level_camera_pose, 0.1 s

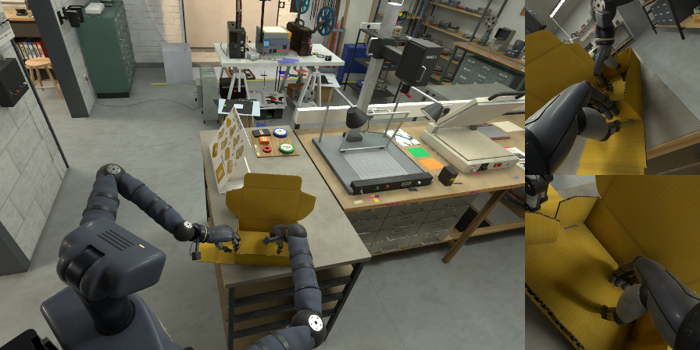R 131 982 747, 0 100 1, -31 -1 95, 44, tips 15 17 124, 21 76 126, 4 76 125, -13 77 122, -27 79 109. L -47 947 694, 35 93 12, -88 37 -29, 7, tips 15 -36 124, 21 -58 125, 4 -58 125, -12 -59 122, -28 -60 110. Base. Camera 1860, 5 63 77, 100 -8 0
R533746437500600501469499595044t500500500i500500500m500500500r500500500l500500500 L488737423535593512412537471007t500500500i500500500m500500500r500500500l500500500 B500500500

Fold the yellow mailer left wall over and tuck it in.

R533748437500600500469500595046t500499501r500499500 L488737423535593513413537468008
